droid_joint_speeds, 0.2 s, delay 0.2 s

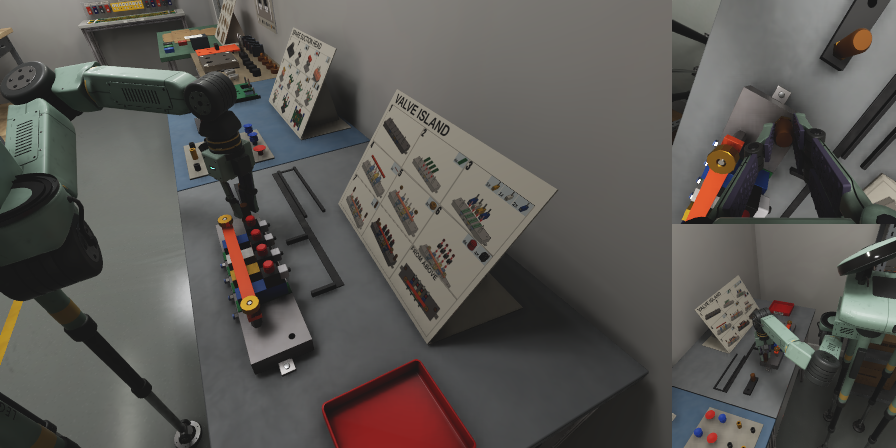R joints -95 112 73 131 63 88 -159, 531 127 72, 0 0 -100, 87 49 0, 22. Torso joints 615. Base. Camera 500 -524 517, 27 72 -64, 91 -40 -6

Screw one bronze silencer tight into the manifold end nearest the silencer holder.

[0.04, -0.14, -0.05, 0.00, 0.06, 0.14, 0.71, 0.83, 0.000, 0.000, 0.000, 0.00]
